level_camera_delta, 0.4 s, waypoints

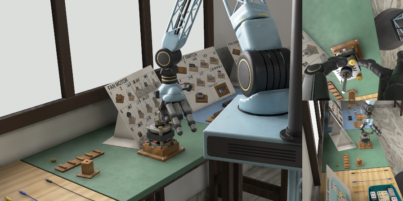R 48 606 1685, 0 100 0, 44 0 -90, 25, tips 0 -25 158, 30 124 157, 0 23 160, -30 125 157. Base. Camera 1524, -2 29 96, 100 6 0

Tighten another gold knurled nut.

R500500500500500500498t500502500i500500500m500499500r500500500 B500500500
